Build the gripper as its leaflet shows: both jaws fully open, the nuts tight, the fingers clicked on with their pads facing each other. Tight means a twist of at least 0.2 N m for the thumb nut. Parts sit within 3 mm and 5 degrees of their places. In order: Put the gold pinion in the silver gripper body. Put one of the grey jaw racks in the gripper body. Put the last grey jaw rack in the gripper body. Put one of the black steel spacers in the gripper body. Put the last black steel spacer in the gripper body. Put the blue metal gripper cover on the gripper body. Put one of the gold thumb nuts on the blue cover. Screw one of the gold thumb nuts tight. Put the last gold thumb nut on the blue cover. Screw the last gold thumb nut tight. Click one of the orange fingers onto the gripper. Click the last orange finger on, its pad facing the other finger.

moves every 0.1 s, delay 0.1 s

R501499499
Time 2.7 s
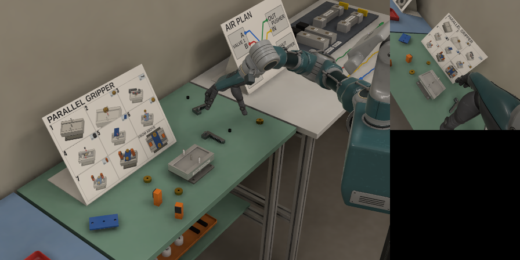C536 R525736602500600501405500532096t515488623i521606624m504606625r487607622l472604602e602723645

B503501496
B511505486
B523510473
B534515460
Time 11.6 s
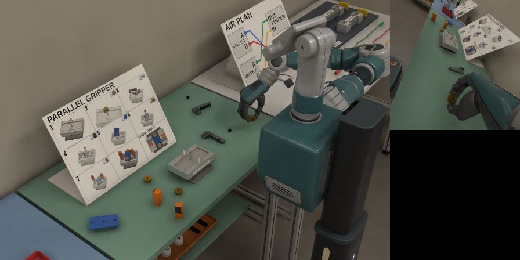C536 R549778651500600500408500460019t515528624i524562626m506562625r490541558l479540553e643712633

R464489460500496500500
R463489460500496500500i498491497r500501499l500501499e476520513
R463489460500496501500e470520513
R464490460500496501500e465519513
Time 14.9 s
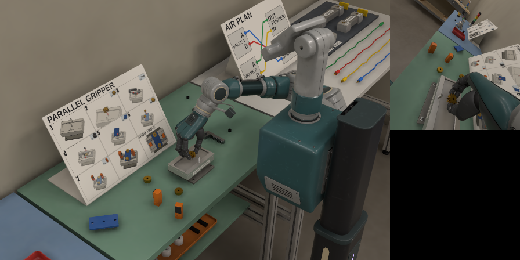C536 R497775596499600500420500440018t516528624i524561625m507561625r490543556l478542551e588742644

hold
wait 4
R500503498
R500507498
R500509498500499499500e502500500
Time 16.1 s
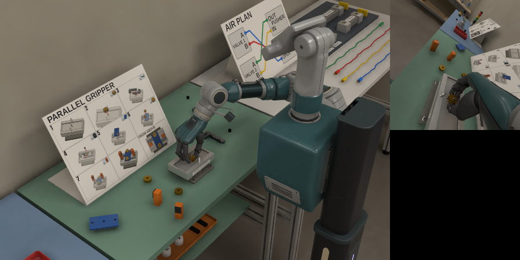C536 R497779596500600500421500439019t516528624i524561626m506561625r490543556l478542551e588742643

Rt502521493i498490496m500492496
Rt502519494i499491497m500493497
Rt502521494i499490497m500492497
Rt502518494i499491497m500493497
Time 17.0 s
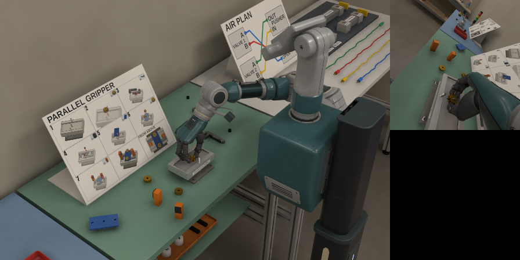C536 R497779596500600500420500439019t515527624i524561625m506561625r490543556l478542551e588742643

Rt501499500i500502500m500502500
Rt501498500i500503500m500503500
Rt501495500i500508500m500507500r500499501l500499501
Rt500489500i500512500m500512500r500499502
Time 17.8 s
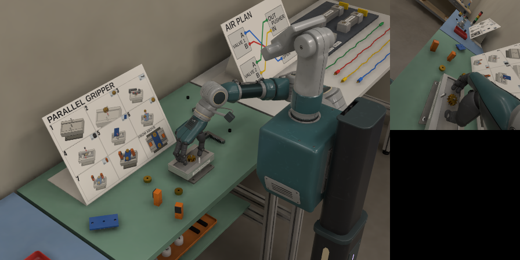C536 R497779596500600500421500439051t515511624i524577625m506577625r490541561l478539555e588742643

R500498499r500498503
R501493499t500503500r500499503
R501487500l500500501
R503479508500499500500
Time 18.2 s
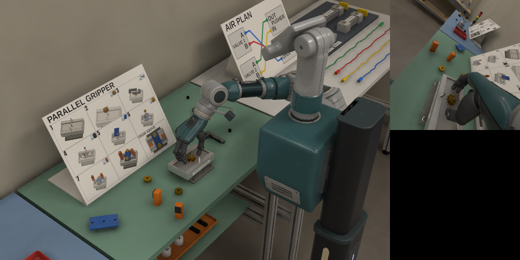C536 R497777596500600500421500439046t515516624i524577625m506577625r490539564l479538558e588742644

R505474518500498500500r500501501l500501501
R510483534501496500500r500501501
R514496547501494500500r500501501
R516503553500494500500
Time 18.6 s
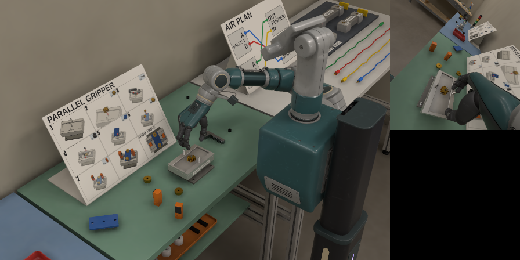C536 R500769607500600501423501436046t515516624i524577625m506577625r490540565l479539559e592737645

R516503553500494500500
R516503552500494500500
R515505550500494500500
R512514541501495500500
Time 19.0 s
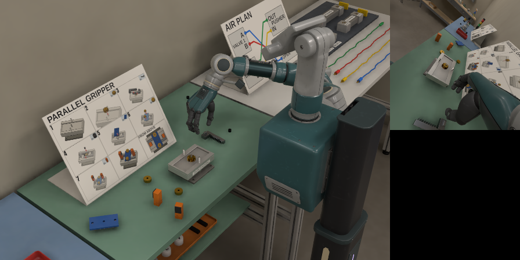C536 R507771630500600500430500429046t515516624i524577625m506577625r490540566l479539559e601735646

R509521528501497500500
R505521513
R501515504e500501500
R500508499
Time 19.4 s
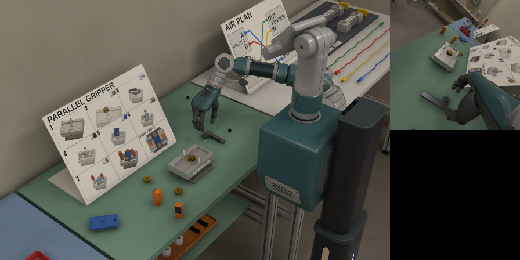C536 R511779641500600500432500426046t515516624i524577625m506577625r490540566l479539559e603736645

hold
hold
hold
hold
R500503499
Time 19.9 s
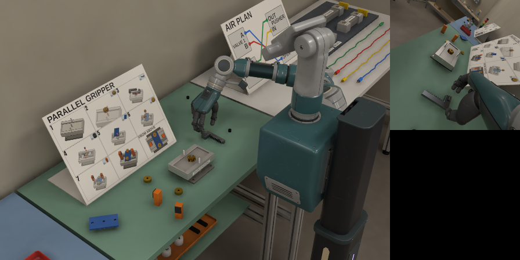C536 R511780641500600500432500426046t515516624i524577625m506577625r490540566l479539559e603736645

R501507499
R501512499
R501514499
R500513499
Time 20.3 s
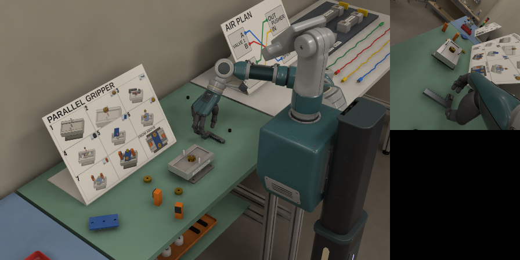C536 R511784641500600500432500426046t515516624i524577625m506577625r490540566l479539559e604737645

R500509499
hold
R501501499
hold
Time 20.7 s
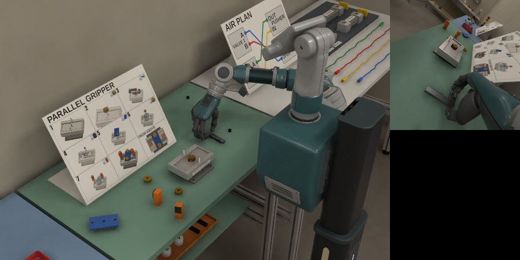C536 R511787641500600500432500426046t515516624i524577625m506577625r490540566l479539559e604738644

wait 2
R500500499t500504500i500495500m500495500
R500500500
R500500500t500504500i500495500m500495500
Rt499503500i500495500m500495500
Rt499503500i500495500m500495500
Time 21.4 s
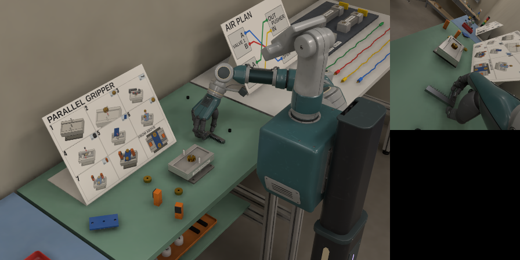C536 R511788642500600500432500426038t516520624i524572625m506572625r490540566l479539559e603739644

Rt500503500i499494500m500495500
Ri499498500m500499500
Rt501511498i499495498m500496498r500500498l500500498
Rt502520495i499492497m500493496r500500497l501500497
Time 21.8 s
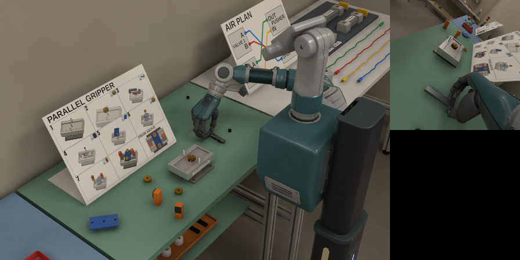C536 R511788642500600500432500426033t515521624i524569626m506568626r490540566l479539559e603739644

Rt502521494i499490497m500491496r500500497
Rt501521495i499489498m500490497r500500497l501501497
Rr500500497
R500498498r500500497l500500498
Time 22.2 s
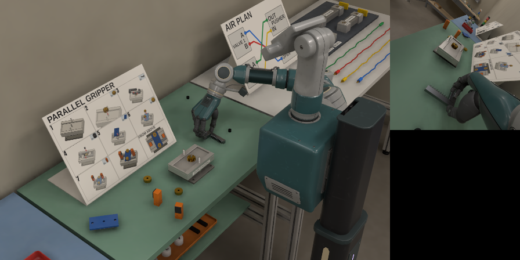C536 R511788642500600500432500426030t515523624i524568625m507568625r490540562l479540555e603739644

R500493499r500501497l500500498
R500486498500501500500
R499478491500508500500r500501498l500501498
R498474483500517500500
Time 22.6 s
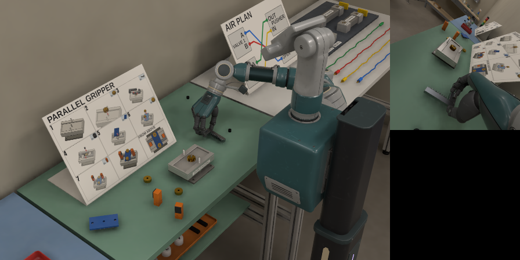C536 R511784641500600500431500428030t515523624i524568626m507568625r490541558l479540553e604738645

R498475475500527500500t503521495r500501498l500501498
R497479469500534500500
R497483465500537499500
R497484465499537499500r499501499
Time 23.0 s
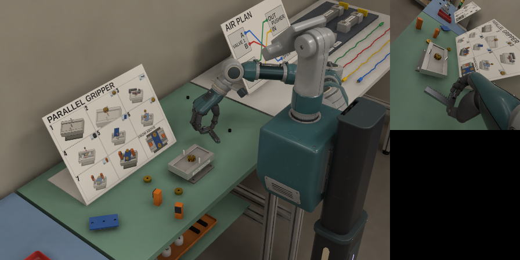C536 R510775631500600501407501462030t515523624i524568626m507568625r490542556l478541551e611733645

R496484465499537500500
R496484465499538500500
R496484465499539500500
R496485466500539500500
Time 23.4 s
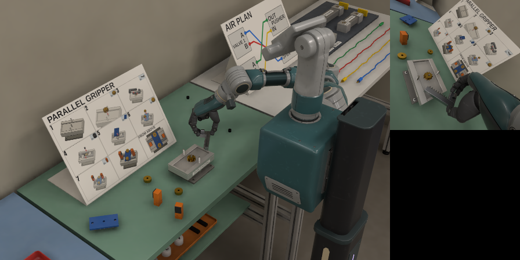C536 R508768616501600500401501517030t515523624i524568626m507568625r490543556l478541551e608734645

R496488468500537500500
R497502477500526499500
R499516488500513499500
R501520495
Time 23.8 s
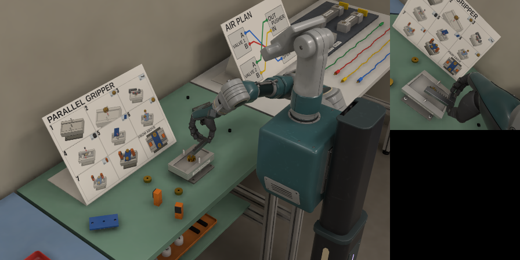C536 R506767605500600500418500558030t515523624i524568626m507568625r489543556l478541551e587741644

R501514498500501499500
R500507498
R499502498
hold
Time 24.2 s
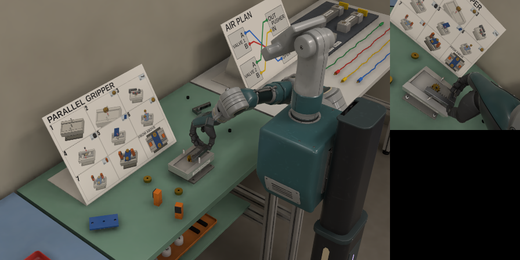C536 R507772605501600500420501560030t515523624i524568626m507568625r489543556l478541551e587744643

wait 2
R500499499500501500500
hold
R500500499500501500500
R500501499
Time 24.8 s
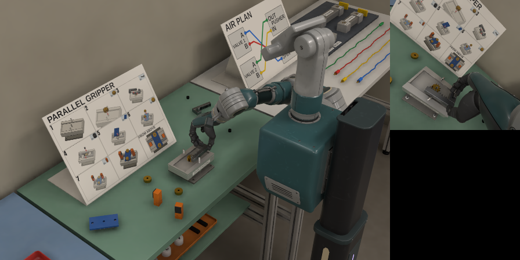C536 R507772605501600500420501560030t515523624i524568626m507568625r489543556l478541551e586744643

R500503499
R500503499
R500503499
R500503499
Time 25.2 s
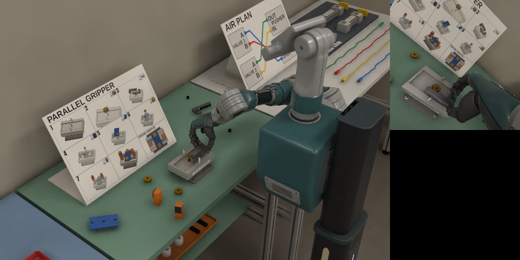C536 R507773605501600500421501561030t515523624i524568626m507568625r489543556l478541551e587745642

R500502498
hold
hold
hold
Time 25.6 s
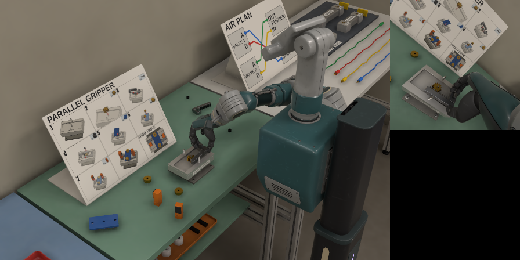C536 R507774605501600500421501561030t515523624i524568626m507568625r489543556l478541551e587746642

hold
R500499500500502501500
R500499500500503501500
R500500500500503500500
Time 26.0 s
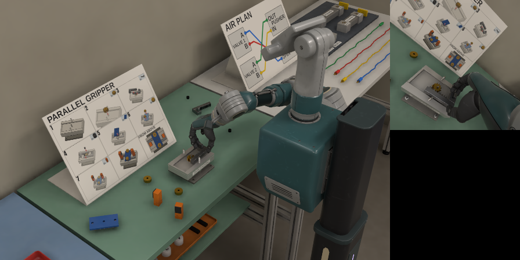C536 R507774605500600500422500562030t515523624i524568626m507568625r489543556l478541551e587746642

R499502500
R499504500500501500500
R500504499
R501504499
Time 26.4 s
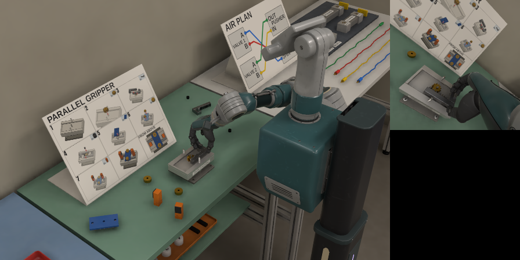C536 R506776606500600500423500564030t515523624i524568626m507568625r489543556l478541551e587746642

R500504499
hold
hold
hold
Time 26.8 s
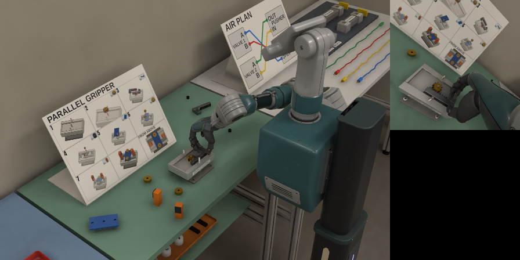C536 R506777606500600500423500564030t514523624i524568626m507568625r489543556l478541551e587747641

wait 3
Rt501511498i499495499m499495499
Rt499500500i500499500m500499500
Rt500499500i500501500m500501500
Rt500499500i500502500m500502500
Rt501499500i500503500m500503500
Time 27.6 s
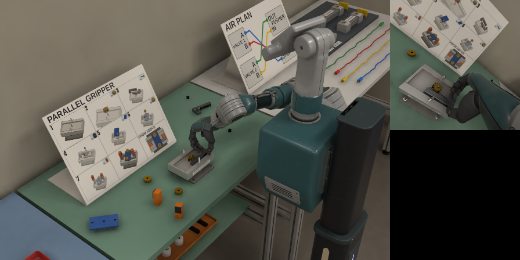C536 R506777606500600500423500564034t514520625i524569626m507569625r489543556l478541551e587747641

Rt500498500i500503500m500503500
Rt501495500i500508500m500506500r500500503l500500502
Rt500496500i500506500r500499504l500499503
Rt501499500m500504500r500498507l501498506
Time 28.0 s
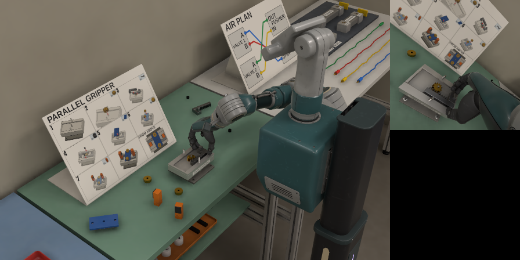C536 R506777606500600500423500564043t515517625i524575626m507574625r490542557l478541552e587747641

hold
R500497498r500500503l500500503
R500491499r500500502l500500502
R500484506501501500500r500500502
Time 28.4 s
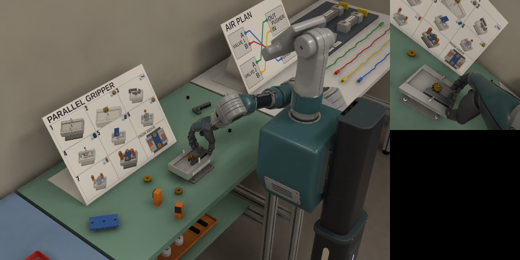C536 R506776606500600500423500564045t515517625i524577626m507577626r490541563l478540557e587747641

R500479517501502500500
R499483532500503500500r500500502l501500501
R498493546500505500500
R497500555500506500500
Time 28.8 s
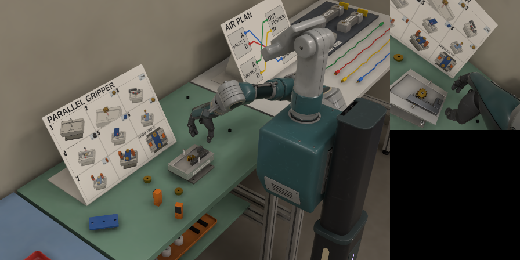C536 R506769616501600500425500567045t515517625i524577626m507577626r490541566l479539559e590742644

R497502557500505500500
R497502557500505500500
R497502556500506500500
R497502556501506501500e510491502
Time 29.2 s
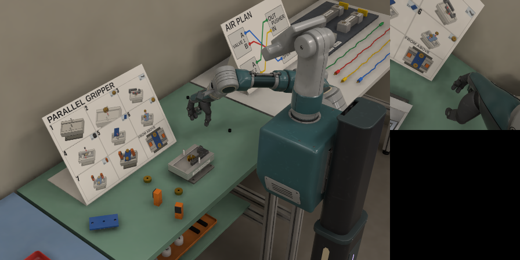C536 R505770641501600499431501573045t515517625i524577626m507577626r490541566l479539559e599738645

R497502556501505501500
R498501556501505501500
R497502556501506500500
R497507550501505500500
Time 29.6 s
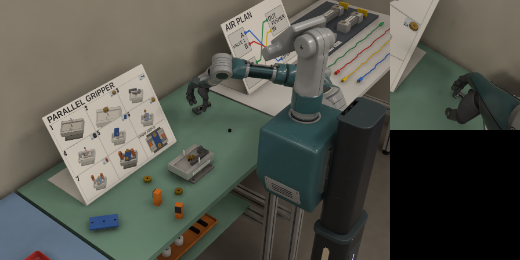C536 R504771666501600499437501578045t515517625i524577626m507577626r490541566l479539559e601735646

R497515539501504500500
R499519524
R500518509501501501500
R500512500
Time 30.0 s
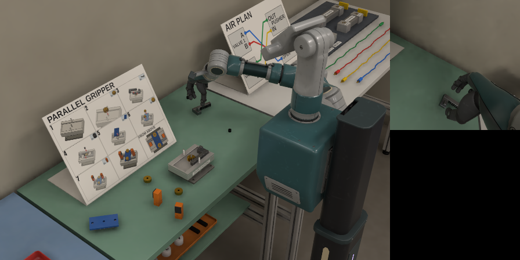C536 R503778681501600500441501581045t515517625i524577626m507577626r490541566l479539559e598737645

hold
hold
hold
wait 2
R500503498500501500500
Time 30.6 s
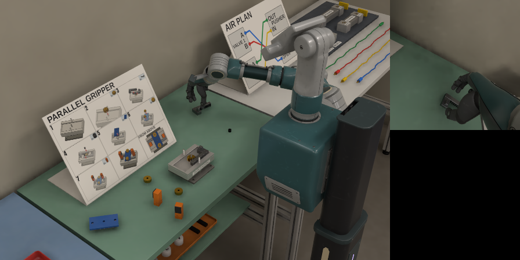C536 R503780681500600500441500581045t515517625i524577626m507577626r490541566l479539559e599738645

R500507498
R500512499
R501514499500501500500
R501513499
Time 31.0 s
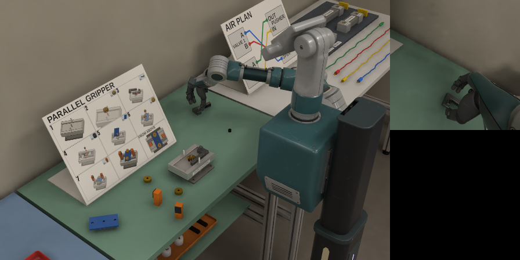C536 R503783681500600500442500581045t515517625i524577626m507577626r490541566l479539559e598739645

R500508499
R500504499
hold
hold
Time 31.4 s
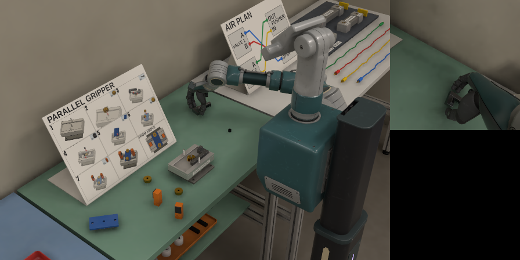C536 R503787681500600500443500582045t515517625i524577626m507577626r490541566l479539559e598741644

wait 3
Rt500503500i500495500m500497500
Rt500505500i500493500m500495500
Rt500505500i500493500m500495500
Rt500505500i500492500m500494500
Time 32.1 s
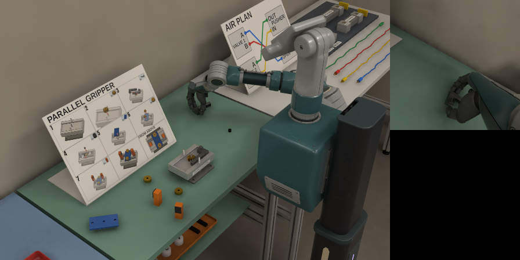C536 R503787681500600500443500582038t515520625i524572626m507573626r490541566l479539559e598741644

Rt500504500i499498499m500494500
Rt499500500m500494500
Rt500506499i499494499m499498499r500500499
Rt501515496i499489498m499495497r500500497l500500498
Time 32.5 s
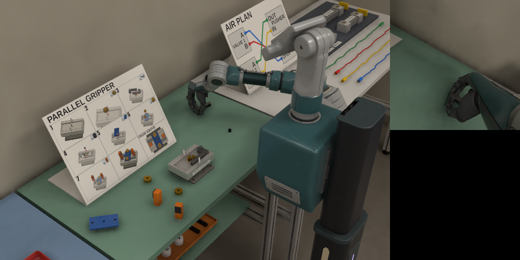C536 R503787681500600500443500582033t515521625i523569625m507569626r490541566l479539559e598741644

Rt502523494i499487497m499491496
Rt502523494i499487497r500500497l501500497
Rt502523494m500491497r500500497
Rl501501498
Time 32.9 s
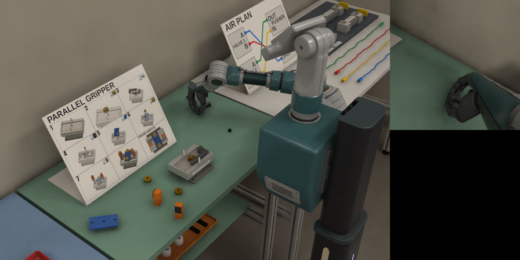C536 R503787681500600500443500582030t515523624i524567626m506569625r490541563l479539556e598741644

Rr500500497l500500498
hold
Ri498487496r500501497l500500498
hold
Rt503523494r500501497l500501498
R500498498
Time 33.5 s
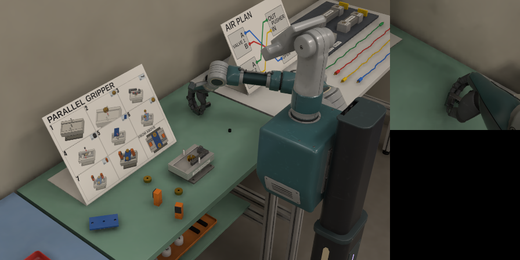C536 R503787681500600500443500582030t515523624i524567626m507568625r490541558l479540553e598741644

R500493498
R500487497r500501499l500501499
R499479488501499500500
R496475476e500491503
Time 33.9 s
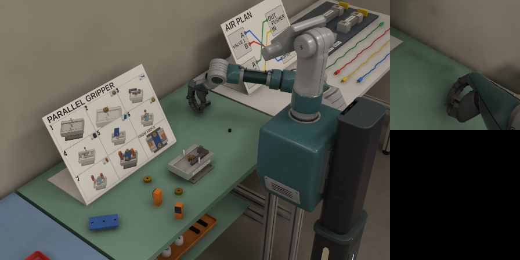C536 R503784680500600500442500582030t515523625i524567626m507568625r490542556l478541551e599740644

R493479463500498500500
R492486453500496499500
R492490449500496499500
R492490449500496500500
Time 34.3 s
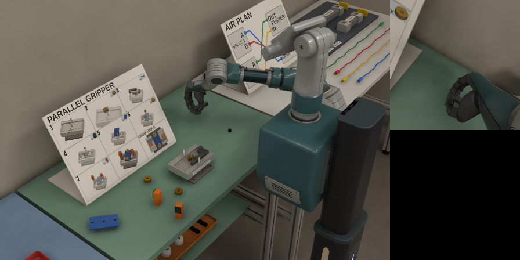C536 R500777664501600501439500579030t515523625i524567626m507568625r490542556l478542551e598738645

R491490449500496500500
R491490449500496500500
R491490449499497499500t504523493i498487496r500501500e480503499
R492490449499497499500e476502498
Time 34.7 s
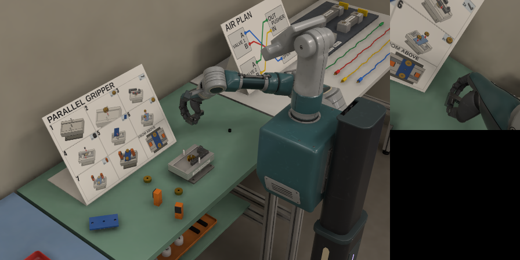C536 R496773642500600501435500576030t515523625i524567626m507568625r490542556l478542551e592741644

R492489449500496500500
R492490449500496500500
R492490448500496499500
R491490448500496499500
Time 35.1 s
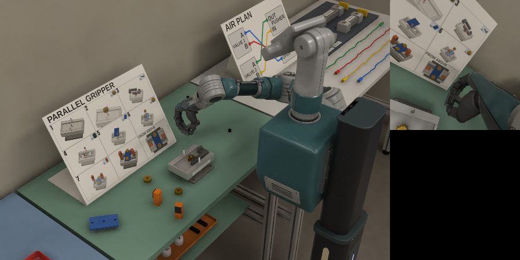C536 R493769621500600500431500573030t516523624i524567626m507568625r490543556l478542551e581743643

R491490449500496500500
R492490449500497500500e463494491
R492493450500497500500e463480494
R493497455500497500500e466473495
